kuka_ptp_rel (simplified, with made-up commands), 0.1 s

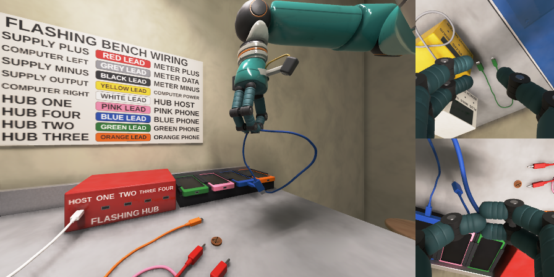R joints 93 119 -46 136 122 -92 -44, 303 -337 200, 0 0 -100, -2 100 0, 0, tips 0 -8 129, 12 3 130, -12 3 130. L joints 102 129 -58 128 -68 91 144, 335 436 235, 19 9 -98, -44 90 0, 24, tips 0 21 146, 12 -20 147, -12 -20 147. Torso joints 408. Base. Head -45 0. Camera 163 -64 189, 71 -71 0, -71 -71 0

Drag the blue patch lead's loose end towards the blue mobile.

R: PTP_REL {A1 -2.01, A2 1.00, A3 -0.60, A4 -0.15, A5 -0.71, A6 1.42, A7 -1.09}
R: GRIP(0.6)
L: PTP_REL {A1 0.14, A2 0.05, A3 0.22, A4 -0.12, A5 0.13, A6 0.21, A7 -0.05}
L: GRIP(23.6)
SET_torso({t1 -1.1})
